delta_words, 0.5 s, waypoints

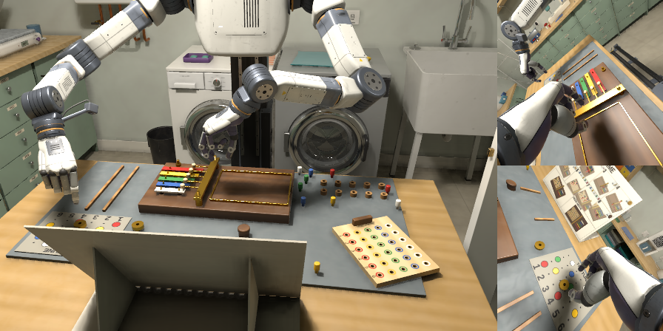R -424 529 844, 1 100 0, 44 0 -90, 27, tips 15 17 124, 15 74 126, 6 43 74, -10 40 66, -21 39 59. L -82 500 985, 0 100 0, 99 0 -10, 12, tips 11 -26 124, 21 -72 125, 6 -34 78, -12 -67 121, -18 -33 68. Base. Camera 1490, -1 48 88, 100 2 0

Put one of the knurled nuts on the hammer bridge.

R right 0 tipaway 0 close 1t500501500i500501500m500500500r500500500l500500500 L right 66 up 3 near 30 ccw 22 close 1t500500500i500500500m500500500r500500499l500500500 B500500500
